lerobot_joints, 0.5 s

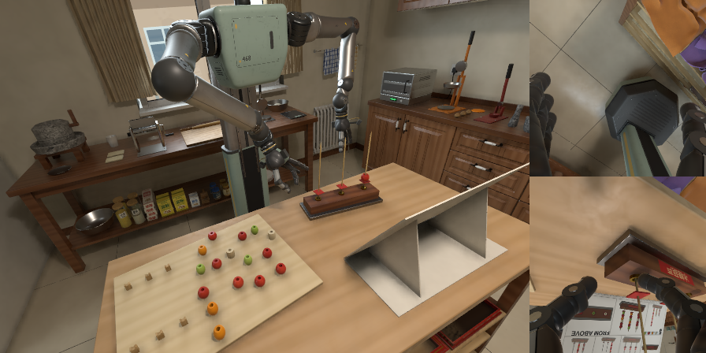R joints 78 31 -133 124 -20 -60 39, 404 -77 944, 50 21 -84, -38 92 0, 41, tips 0 -31 145, 23 102 129, 0 28 146, -23 102 129. L joints 60 94 -129 122 -12 -30 -146, 207 441 885, 17 2 -99, 49 -87 7, 126, tips 0 76 145, 23 -74 147, 0 -74 147, -23 -74 147. Torso joints 928. Base. Camera 1011 -546 1431, -75 44 -50, 55 83 -9
{"right_j1.pos": 78.5, "right_j2.pos": 30.8, "right_j3.pos": -133.3, "right_j4.pos": 123.7, "right_j5.pos": -19.8, "right_j6.pos": -60.0, "right_j7.pos": 38.5, "right_grip.pos": 33, "right_thumb_x.pos": 0.0, "right_thumb_y.pos": -30.7, "right_thumb_z.pos": 144.8, "right_index_x.pos": 23.0, "right_index_y.pos": 102.4, "right_index_z.pos": 129.1, "right_middle_x.pos": 0.0, "right_middle_y.pos": 28.5, "right_middle_z.pos": 146.5, "right_ring_x.pos": -23.0, "right_ring_y.pos": 102.5, "right_ring_z.pos": 129.1, "left_j1.pos": 59.6, "left_j2.pos": 93.5, "left_j3.pos": -129.2, "left_j4.pos": 122.2, "left_j5.pos": -12.4, "left_j6.pos": -30.3, "left_j7.pos": -146.3, "left_grip.pos": 100, "left_thumb_x.pos": 0.0, "left_thumb_y.pos": 75.7, "left_thumb_z.pos": 144.9, "left_index_x.pos": 23.0, "left_index_y.pos": -74.1, "left_index_z.pos": 146.5, "left_middle_x.pos": 0.0, "left_middle_y.pos": -74.1, "left_middle_z.pos": 146.5, "left_ring_x.pos": -23.0, "left_ring_y.pos": -74.1, "left_ring_z.pos": 146.5, "t1.pos": 928.3, "forward.pos": 0.0, "left.pos": 0.0, "turn_left.pos": 0.0}

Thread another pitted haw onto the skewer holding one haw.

{"right_j1.pos": 70.8, "right_j2.pos": 59.4, "right_j3.pos": -136.4, "right_j4.pos": 127.9, "right_j5.pos": 10.2, "right_j6.pos": -50.0, "right_j7.pos": -5.0, "right_grip.pos": 33, "right_thumb_x.pos": 0.0, "right_thumb_y.pos": -31.4, "right_thumb_z.pos": 144.7, "right_index_x.pos": 23.0, "right_index_y.pos": 102.1, "right_index_z.pos": 129.3, "right_middle_x.pos": 0.0, "right_middle_y.pos": 28.4, "right_middle_z.pos": 146.4, "right_ring_x.pos": -23.0, "right_ring_y.pos": 102.7, "right_ring_z.pos": 128.9, "left_j1.pos": 59.6, "left_j2.pos": 93.4, "left_j3.pos": -129.3, "left_j4.pos": 121.9, "left_j5.pos": -12.3, "left_j6.pos": -30.1, "left_j7.pos": -146.3, "left_grip.pos": 100, "left_thumb_x.pos": 0.0, "left_thumb_y.pos": 75.7, "left_thumb_z.pos": 144.9, "left_index_x.pos": 23.0, "left_index_y.pos": -74.1, "left_index_z.pos": 146.5, "left_middle_x.pos": 0.0, "left_middle_y.pos": -74.1, "left_middle_z.pos": 146.5, "left_ring_x.pos": -23.0, "left_ring_y.pos": -74.1, "left_ring_z.pos": 146.5, "t1.pos": 929.1, "forward.pos": 0.0, "left.pos": -0.1, "turn_left.pos": 0.0}
